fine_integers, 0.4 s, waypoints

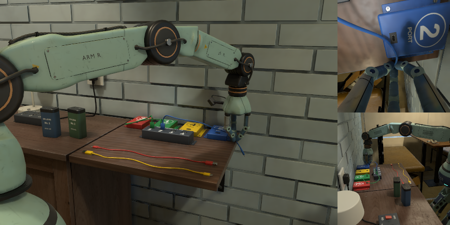R 558 -418 819, 5 -2 -100, 68 -73 5, 0, tips 0 -7 149, 7 6 148, -5 3 147. Base. Camera -418 -411 1159, 94 22 -26, 23 -97 1
55831,-41836,81948,28843,11434,666,0,0,-660,14880,745,637,14845,-466,323,14738,0,0,0

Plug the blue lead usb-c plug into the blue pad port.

55637,-42069,82643,28847,11438,672,0,0,404,14355,-357,-188,14164,407,-249,14158,-2,2,0
